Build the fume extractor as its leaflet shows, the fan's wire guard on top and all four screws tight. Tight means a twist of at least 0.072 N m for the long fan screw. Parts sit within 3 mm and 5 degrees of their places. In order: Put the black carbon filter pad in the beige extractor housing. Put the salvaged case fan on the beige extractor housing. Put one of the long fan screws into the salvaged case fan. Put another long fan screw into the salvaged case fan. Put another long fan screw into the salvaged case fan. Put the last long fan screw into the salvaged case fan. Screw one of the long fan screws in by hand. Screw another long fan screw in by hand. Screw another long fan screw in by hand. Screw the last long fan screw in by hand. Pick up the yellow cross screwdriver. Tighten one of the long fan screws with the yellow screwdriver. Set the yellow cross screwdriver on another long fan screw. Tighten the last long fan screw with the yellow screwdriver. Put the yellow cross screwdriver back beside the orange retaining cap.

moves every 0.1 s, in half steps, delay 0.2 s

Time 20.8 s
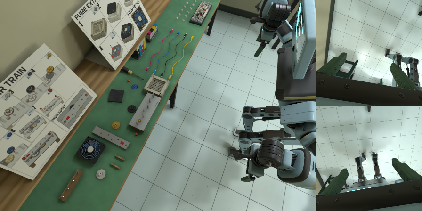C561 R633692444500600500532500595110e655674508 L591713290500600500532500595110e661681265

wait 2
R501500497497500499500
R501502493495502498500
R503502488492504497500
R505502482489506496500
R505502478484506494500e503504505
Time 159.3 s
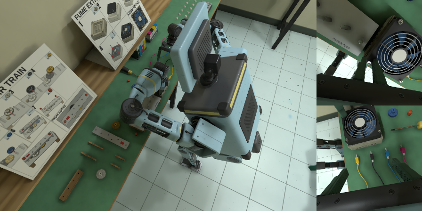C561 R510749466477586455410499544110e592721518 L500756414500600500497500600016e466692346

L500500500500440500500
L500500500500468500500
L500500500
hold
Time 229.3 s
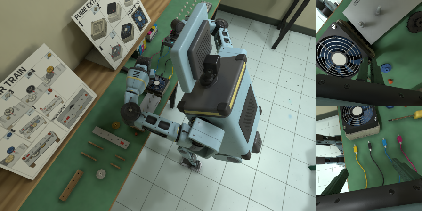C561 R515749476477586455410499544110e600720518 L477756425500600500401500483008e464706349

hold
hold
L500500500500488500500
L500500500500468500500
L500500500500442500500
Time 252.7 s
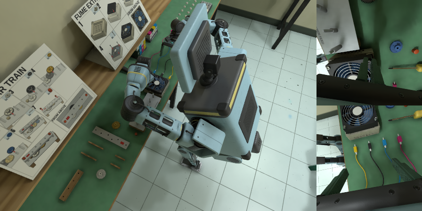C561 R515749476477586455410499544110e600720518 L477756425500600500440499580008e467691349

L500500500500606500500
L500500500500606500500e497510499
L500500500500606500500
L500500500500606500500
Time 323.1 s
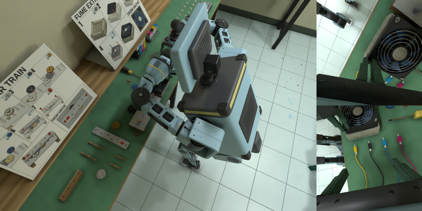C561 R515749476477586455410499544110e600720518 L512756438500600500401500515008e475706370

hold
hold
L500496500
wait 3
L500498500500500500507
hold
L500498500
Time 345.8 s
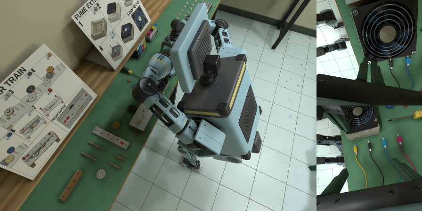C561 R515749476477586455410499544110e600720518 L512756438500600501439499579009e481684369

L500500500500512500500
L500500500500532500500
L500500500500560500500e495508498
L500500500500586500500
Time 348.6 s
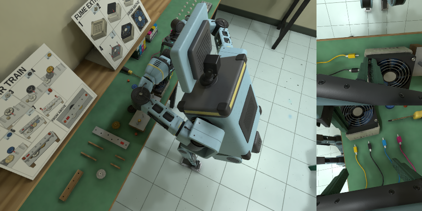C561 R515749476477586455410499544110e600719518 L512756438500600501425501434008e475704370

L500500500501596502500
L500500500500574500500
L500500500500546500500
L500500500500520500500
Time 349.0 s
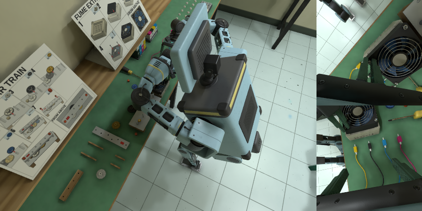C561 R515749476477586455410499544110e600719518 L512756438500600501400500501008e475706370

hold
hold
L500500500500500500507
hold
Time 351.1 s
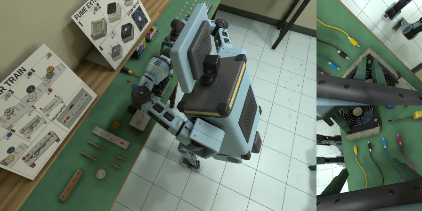C561 R514748476477586455410499544110e600720518 L512756438500600500507500400015e475702370

Re500500500 L500500500502394499500e502484499
L500500500502394499500
L500500500499394498500e504482500
L501500502499394498500
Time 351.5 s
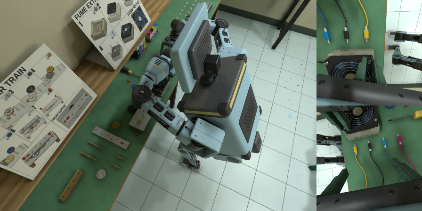C561 R515749476477586455410499544110e600720518 L512756438499600500575501434015e476699370

L500500500500394500500
L500500500500392500500e504484498
L500500500502392499500
L500500500502394499500
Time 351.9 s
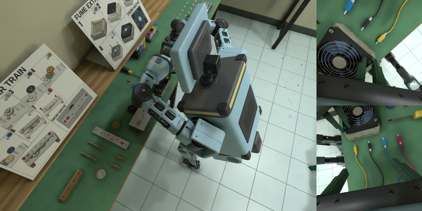C561 R515749476477586455410499544110e600720518 L512756438500600500599500517015e477696370

L502500499500394500500e506480499
L500500500500394500500
L500500500500394500500e509476500
L500500500502394499500
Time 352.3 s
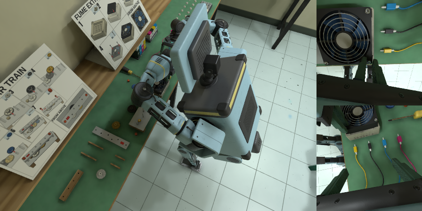C561 R515749476477586455410499544110e600720518 L512756438500600501565500576015e477692369

L500500500502394499500
L500500500501398497500e508478498
L499500498500416500500
L500500500500438500500
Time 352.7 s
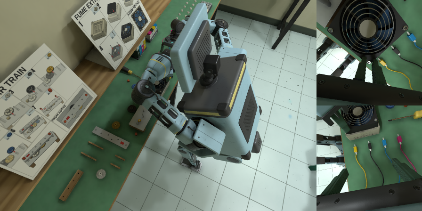C561 R515749476477586455410499544110e600720518 L512756438500600501483499598015e479688369

L500500500500466500500
hold
hold
L500500500500500500497
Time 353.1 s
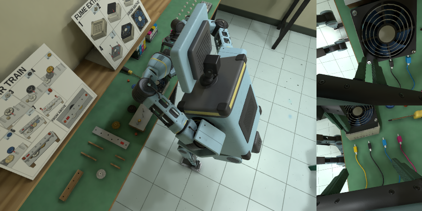C561 R515749476477586455410499544110e600720518 L512756438500600500439499580015e480685369

hold
hold
L500500500500500500497
hold
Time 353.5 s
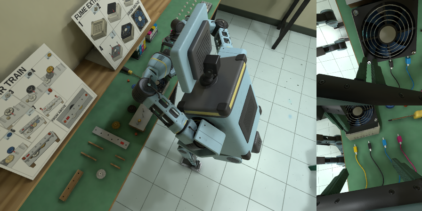C561 R515749476477586455410499544110e600720518 L512756438500600500439499579012e480685369

L500500500500500500497
hold
hold
L500500500500504500500
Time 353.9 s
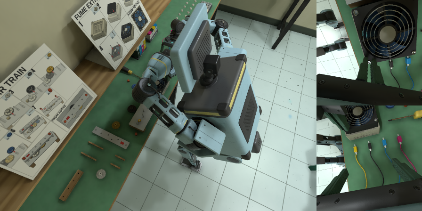C561 R515749476477586455410499544110e600720518 L512756438500600500439499579008e480685369

L500500500500522500500
L500500500500546500500
L500500500500574500500e494514501
L500500500500596500500
L500500500500604500500
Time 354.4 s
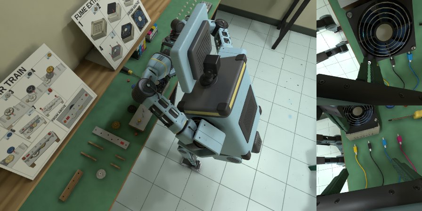C561 R515749476477586455410499544110e600720518 L512756438500600501453499588008e480686369

L500500500500606500500e495518503
L500500500500606500500
L500500500498606501500
L500500500498606501500e495522503
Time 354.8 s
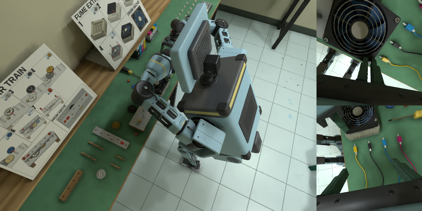C561 R515749476477586455410499544110e600720518 L512756438500600501515499599008e478690369

L500500500500606500500
L500500500500606500500e495514498
L500500500500608500500
L500500500500608500500
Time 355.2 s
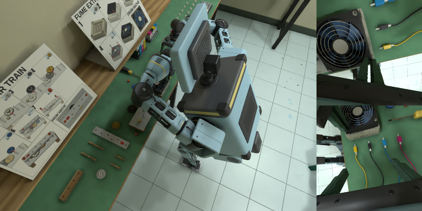C561 R515749476477586455410499544110e600720518 L512756438500600500581500559008e477695369

L500500500500606500500e499512503
L500500500501606502500
L500500500501606502500
L500500500500606500500e496514502
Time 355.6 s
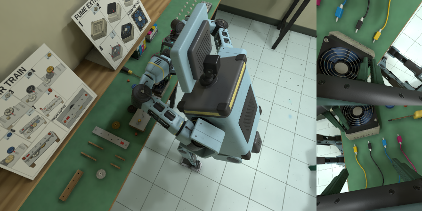C561 R514749476477586455410499544110e600721518 L512756438500600500597500475008e476698369

L500500500498606501500
L500500500500606500500e498510501
L500500500500606500500
L500500500500606500500e497510499
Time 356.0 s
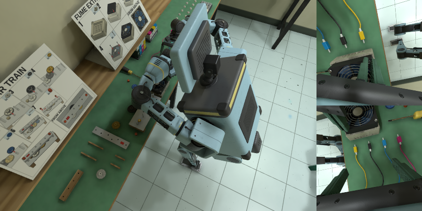C561 R514748476477586455410499544110e600720518 L512756438500600500551500414008e475701370

Re497496499 L500500500501608502500
L500500500501608502500
L500500500500606500500
L500500500498606501500
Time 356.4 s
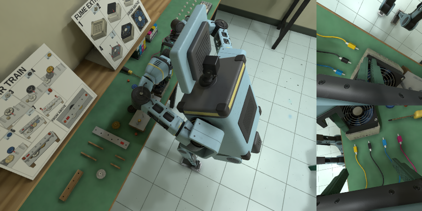C561 R515749476477586455410499544110e600721518 L512756438500600500484500401008e475703370

L500500500500606500500e500504500
L500500500500606500500
L500500500500602500500
L500500500500584500500
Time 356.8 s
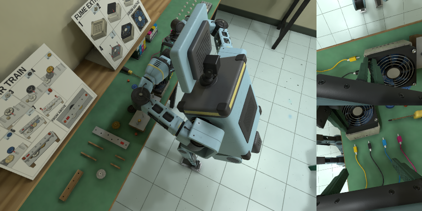C561 R514749476477586455410499544110e600720518 L512756438499600500419500442008e475705370

L500500500500562500500
L500500500500534500500
L500500500500512500500
hold
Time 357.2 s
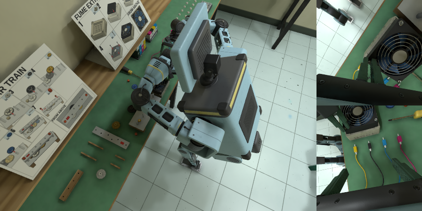C561 R515749476477586455410499544110e600720518 L512756438500600500400500510008e475707370

hold
L500500500500500500507
hold
hold
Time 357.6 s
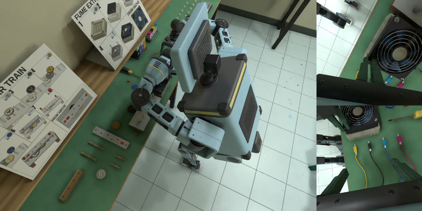C561 R515749476477586455410499544110e600720518 L512756438500600500401500515008e475707370

hold
L500500500500488500500
L500500500500466500500e499494498
L500500500500440500500
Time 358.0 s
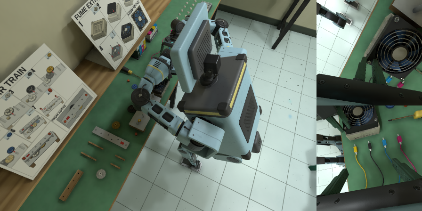C561 R515749476477586455410499544110e600720518 L512756438500600500401500514015e475707370

L500500500500414500500e500492500
L500500500500400500500
L500500500500394500500e502486499
L500500500500394500500
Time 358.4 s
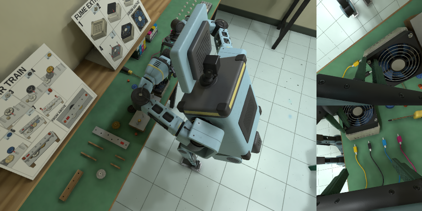C561 R515749476477586455410499544110e600721518 L512756438500600500406500465015e475706370

L500500500500394500500
L500502500502392499500e499496498
L500500500502392499500
L500500500500394500500e502484499
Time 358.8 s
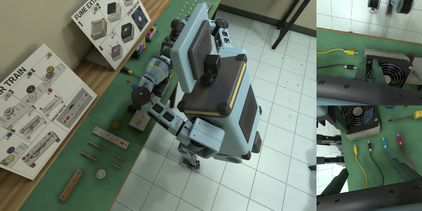C561 R515749476477586455410499544110e600720518 L512756438500600500459500409015e475704370

L500500500500394500500
L500500500500394500500
L500500500499394498500e504488500
L500500500499394498500
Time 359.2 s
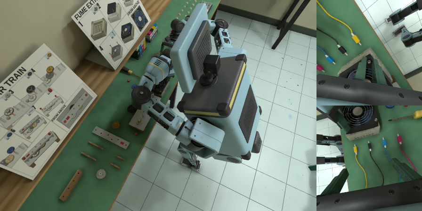C561 R515749476477586455410499544110e600720518 L512756438499600501536501407015e475701370

L500500500500394500500
L500500500500394500500e502488499
L500500500500394500500
L500500500502394499500e503480496
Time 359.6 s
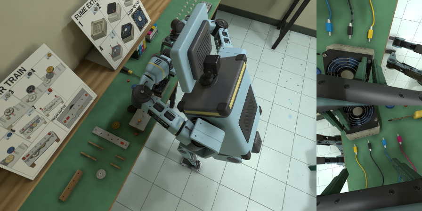C561 R515749476477586455410499544110e600720518 L512756438500600500591500459015e476699370

L500502500502392499500
L499500498500392500500
L502500499499394498500e504484498
L500500500500394500500
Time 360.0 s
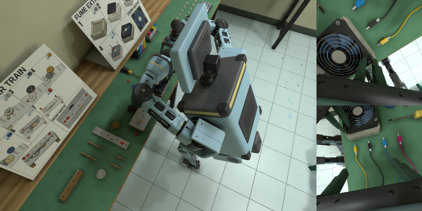C561 R515749476477586455410499544110e600720518 L512756438500600501593500536015e476696369

L500500500500394500500e507480501
L500500500500394500500
L500500500500394500500e508476498
L501500502502394499500
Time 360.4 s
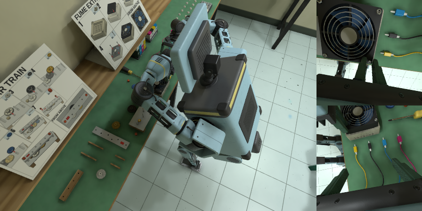C561 R515749476477586455410499544110e600720518 L512756438500600500549500587015e477692369

L500500500502394499500
L500500500500406500500e509480500
L500500500500426500500
L500500500500452500500
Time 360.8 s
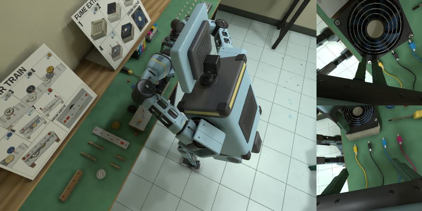C561 R515749476477586455410499544110e600720518 L512756438500600501473499596015e479688369

hold
L500500500500496500500
hold
hold
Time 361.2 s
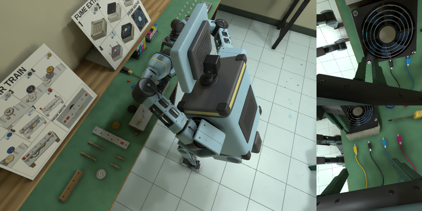C561 R515749476477586455410499544110e600720518 L512756438500600500439500579015e480685369

L500500500500500500497
hold
L500500500500500500497
hold
L500500500500500500497
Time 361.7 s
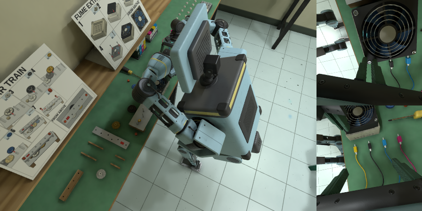C561 R515749476477586455410499544110e600720518 L512756438500600500439499579009e480685369

hold
L500500500500512500500
L500500500500534500500
L500500500500562500500e494508496
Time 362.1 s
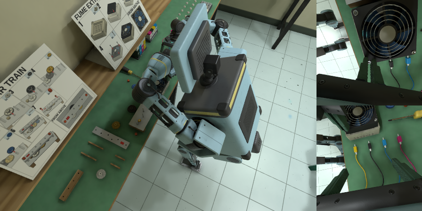C561 R515749476477586455410499544110e600720518 L512756438500600500439500579008e480685369

L500500500500588500500
L500500500500604500500
L500500500500610500500e490522498
L500500500500610500500
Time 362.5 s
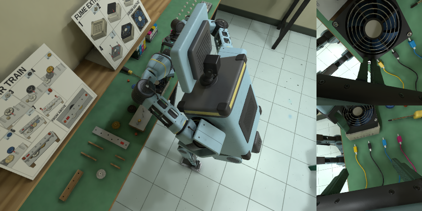C561 R515749476477586455410499544110e600720518 L512756438500600500487499599008e479688369

L500500500498610501500
L500500500498610501500e493520499
L500500500500610500500
L500500500500610500500e496516500
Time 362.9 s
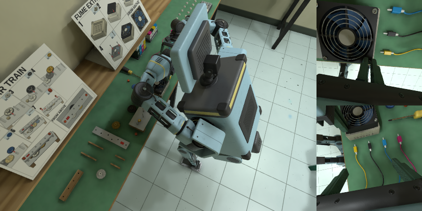C561 R515749476477586455410499544110e600720518 L512756438500600500563500577008e477693369

L500500500500610500500
L500500500500610500500e496516500
L500500500500610500500
L500500500501610502500
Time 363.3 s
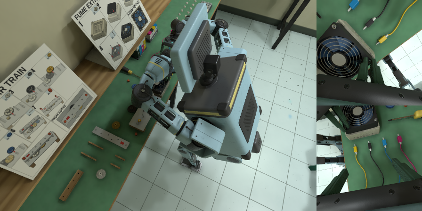C561 R515749476477586455410499544110e600720518 L512756438500600500600500507008e476697369

Re498500501 L500500500500610500500e498510501
L500500500498610501500
L500500500499610503500
L500500500501610502500e497512499
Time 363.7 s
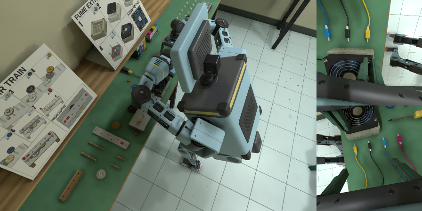C561 R515749476477586455410499544110e600719518 L512756438500600501580500440008e475700369

Re497506499 L500500500500610500500
L500500500500610500500
L500500500500610500500e497510499
L500500500500610500500
